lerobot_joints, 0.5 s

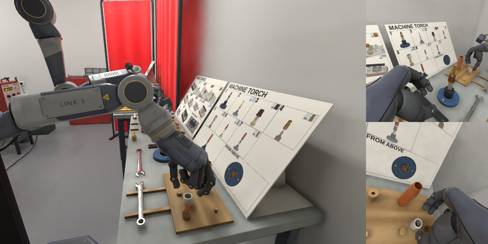R joints 26 15 -25 86 -11 -67 30, 533 -284 61, 0 1 -100, 88 -47 0, 42, tips 15 18 125, 24 75 126, 6 75 126, -10 40 66, -22 39 59. L joints 16 13 0 88 59 -83 -27, 479 110 151, -12 -66 -74, -90 39 -20, 25, tips 15 -27 124, 23 -67 126, 6 -67 126, -10 -40 66, -21 -40 59. Torso joints 754. Base. Camera 432 -605 328, 23 92 -32, 97 -23 4
{"right_j1.pos": 26.3, "right_j2.pos": 15.0, "right_j3.pos": -25.4, "right_j4.pos": 86.1, "right_j5.pos": -10.8, "right_j6.pos": -66.6, "right_j7.pos": 30.0, "right_grip.pos": 44, "right_thumb_x.pos": 15.1, "right_thumb_y.pos": 18.0, "right_thumb_z.pos": 124.8, "right_index_x.pos": 23.9, "right_index_y.pos": 75.1, "right_index_z.pos": 125.7, "right_middle_x.pos": 6.0, "right_middle_y.pos": 75.2, "right_middle_z.pos": 125.6, "right_ring_x.pos": -9.6, "right_ring_y.pos": 40.1, "right_ring_z.pos": 65.7, "right_little_x.pos": -21.6, "right_little_y.pos": 39.1, "right_little_z.pos": 59.2, "left_j1.pos": 15.8, "left_j2.pos": 13.0, "left_j3.pos": -0.4, "left_j4.pos": 88.0, "left_j5.pos": 59.1, "left_j6.pos": -82.6, "left_j7.pos": -26.7, "left_grip.pos": 26, "left_thumb_x.pos": 14.6, "left_thumb_y.pos": -26.8, "left_thumb_z.pos": 124.5, "left_index_x.pos": 23.4, "left_index_y.pos": -66.7, "left_index_z.pos": 125.6, "left_middle_x.pos": 5.8, "left_middle_y.pos": -67.4, "left_middle_z.pos": 125.7, "left_ring_x.pos": -10.2, "left_ring_y.pos": -40.4, "left_ring_z.pos": 65.8, "left_little_x.pos": -21.4, "left_little_y.pos": -39.5, "left_little_z.pos": 59.3, "t1.pos": 753.9, "forward.pos": 0.0, "left.pos": 0.0, "turn_left.pos": 0.0}

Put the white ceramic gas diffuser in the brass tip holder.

{"right_j1.pos": 26.2, "right_j2.pos": 14.4, "right_j3.pos": -25.4, "right_j4.pos": 84.8, "right_j5.pos": -11.3, "right_j6.pos": -64.9, "right_j7.pos": 30.5, "right_grip.pos": 38, "right_thumb_x.pos": 15.1, "right_thumb_y.pos": 20.2, "right_thumb_z.pos": 124.8, "right_index_x.pos": 23.9, "right_index_y.pos": 72.2, "right_index_z.pos": 125.7, "right_middle_x.pos": 6.0, "right_middle_y.pos": 73.8, "right_middle_z.pos": 125.6, "right_ring_x.pos": -9.6, "right_ring_y.pos": 40.2, "right_ring_z.pos": 65.6, "right_little_x.pos": -21.3, "right_little_y.pos": 39.1, "right_little_z.pos": 58.9, "left_j1.pos": 15.8, "left_j2.pos": 13.0, "left_j3.pos": -0.4, "left_j4.pos": 88.0, "left_j5.pos": 59.1, "left_j6.pos": -82.6, "left_j7.pos": -26.7, "left_grip.pos": 26, "left_thumb_x.pos": 14.3, "left_thumb_y.pos": -26.2, "left_thumb_z.pos": 124.5, "left_index_x.pos": 23.4, "left_index_y.pos": -66.6, "left_index_z.pos": 125.7, "left_middle_x.pos": 5.8, "left_middle_y.pos": -67.5, "left_middle_z.pos": 125.7, "left_ring_x.pos": -10.3, "left_ring_y.pos": -40.4, "left_ring_z.pos": 65.8, "left_little_x.pos": -21.1, "left_little_y.pos": -39.6, "left_little_z.pos": 59.3, "t1.pos": 753.9, "forward.pos": 0.0, "left.pos": 0.0, "turn_left.pos": 0.0}
